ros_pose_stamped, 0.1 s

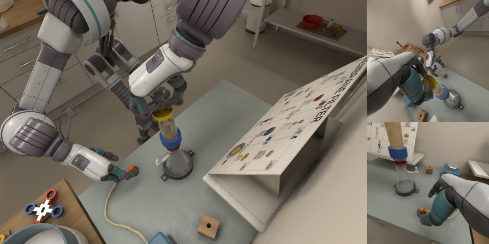R 484 -540 924, 11 41 -91, 97 -26 0, 42, tips 21 15 153, 22 101 154, 9 54 93. L 619 -425 1162, 1 0 -100, 64 77 1, 4, tips 24 -39 134, 27 -71 135, 9 -55 84. Camera 848 -641 1525, -37 47 -80, 86 51 -9
right_pose: {position: {x: 0.4841, y: -0.5400, z: 0.9241}, orientation: {x: -0.773, y: -0.596, z: -0.172, w: 0.131}}
right_gripper: {position: 0.0425}
right_thumb: {thumb_x: 0.0213, thumb_y: 0.0147, thumb_z: 0.1532}
right_index: {index_x: 0.0216, index_y: 0.1009, index_z: 0.1543}
right_middle: {middle_x: 0.0088, middle_y: 0.0542, middle_z: 0.0928}
left_pose: {position: {x: 0.6189, y: -0.4248, z: 1.1621}, orientation: {x: 0.341, y: 0.940, z: 0.001, w: 0.004}}
left_gripper: {position: 0.0038}
left_thumb: {thumb_x: 0.0243, thumb_y: -0.0389, thumb_z: 0.1337}
left_index: {index_x: 0.0270, index_y: -0.0711, index_z: 0.1351}
left_middle: {middle_x: 0.0086, middle_y: -0.0550, middle_z: 0.0843}

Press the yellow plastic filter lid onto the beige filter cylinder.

right_pose: {position: {x: 0.4844, y: -0.5396, z: 0.9241}, orientation: {x: -0.773, y: -0.596, z: -0.172, w: 0.131}}
right_gripper: {position: 0.0419}
right_thumb: {thumb_x: 0.0213, thumb_y: 0.0146, thumb_z: 0.1531}
right_index: {index_x: 0.0216, index_y: 0.1007, index_z: 0.1543}
right_middle: {middle_x: 0.0088, middle_y: 0.0542, middle_z: 0.0929}
left_pose: {position: {x: 0.6202, y: -0.4240, z: 1.1590}, orientation: {x: 0.341, y: 0.940, z: 0.001, w: 0.004}}
left_gripper: {position: 0.0000}
left_thumb: {thumb_x: 0.0248, thumb_y: -0.0413, thumb_z: 0.1331}
left_index: {index_x: 0.0271, index_y: -0.0689, index_z: 0.1341}
left_middle: {middle_x: 0.0086, middle_y: -0.0551, middle_z: 0.0840}
